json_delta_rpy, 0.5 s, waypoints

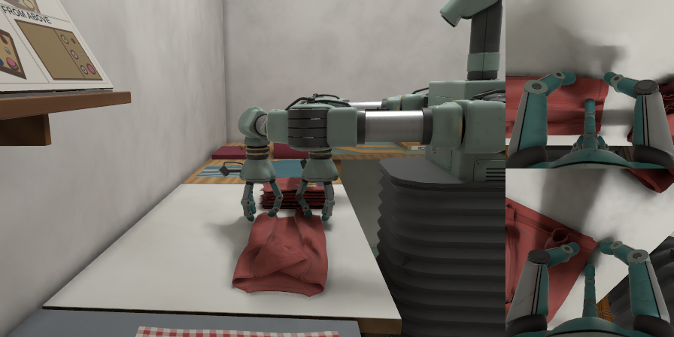R 384 -62 25, 0 0 -100, -100 5 0, 38, tips 0 -27 147, 23 13 147, -23 14 147. L 547 -50 26, 0 0 -100, 54 -84 0, 50, tips 0 33 147, 29 -16 146, -28 -16 146. Base. Camera 420 1055 368, 12 -97 -20, -99 -12 -2

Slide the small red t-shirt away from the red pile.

{"right": {"position": {"x": -0.1, "y": 0.0, "z": -7.8}, "grip": 0.27, "thumb": {"thumb_x": 0.0, "thumb_y": -0.1, "thumb_z": 0.0}, "index": {"index_x": 0.0, "index_y": 0.2, "index_z": -0.1}, "middle": {"middle_x": 0.0, "middle_y": 0.2, "middle_z": -0.1}}, "left": {"position": {"x": 0.8, "y": 0.2, "z": -8.6}, "rotation": {"roll": 0.0, "pitch": -0.1, "yaw": 0.0}, "thumb": {"thumb_x": 0.0, "thumb_y": 0.1, "thumb_z": 0.0}, "index": {"index_x": 0.3, "index_y": 0.3, "index_z": -0.1}, "middle": {"middle_x": -0.3, "middle_y": 0.3, "middle_z": 0.0}}}
